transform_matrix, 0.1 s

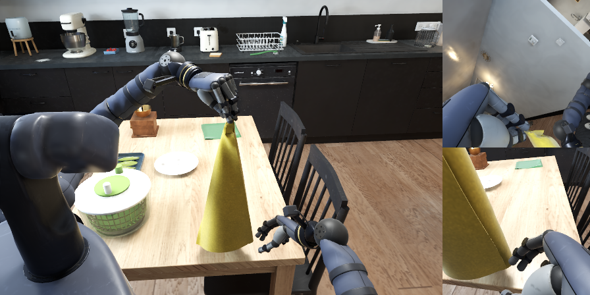R 506 -39 850, -43 52 -74, 79 61 -4, 34, tips 15 22 124, 24 72 125, 6 71 125, -10 40 67, -21 39 60. L 487 61 1208, 11 -63 -77, 12 77 -62, 0, tips 14 -41 125, 24 -49 125, 5 -47 126, -10 -43 56, -22 -41 51. Camera -8 -354 1488, 65 58 -49, 66 -75 -1
right matrix: -0.431 0.795 -0.427 0.506 0.605 0.606 0.516 -0.039 0.669 -0.036 -0.742 0.850; gripper: 0.034; thumb: 0.015 0.022 0.124; index: 0.024 0.072 0.125; middle: 0.006 0.071 0.125; ring: -0.010 0.040 0.067; little: -0.021 0.039 0.060
left matrix: -0.987 0.117 0.106 0.487 0.024 0.775 -0.632 0.061 -0.156 -0.622 -0.768 1.208; gripper: 0.000; thumb: 0.014 -0.041 0.125; index: 0.024 -0.049 0.125; middle: 0.005 -0.047 0.126; ring: -0.010 -0.043 0.056; little: -0.022 -0.041 0.051

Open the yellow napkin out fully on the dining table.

right matrix: -0.432 0.795 -0.426 0.507 0.606 0.606 0.516 -0.030 0.668 -0.036 -0.743 0.850; gripper: 0.035
left matrix: -0.987 0.117 0.106 0.487 0.024 0.774 -0.632 0.061 -0.156 -0.622 -0.768 1.208; thumb: 0.016 -0.058 0.119; index: 0.022 -0.041 0.123; middle: 0.005 -0.040 0.122; little: -0.021 -0.041 0.052
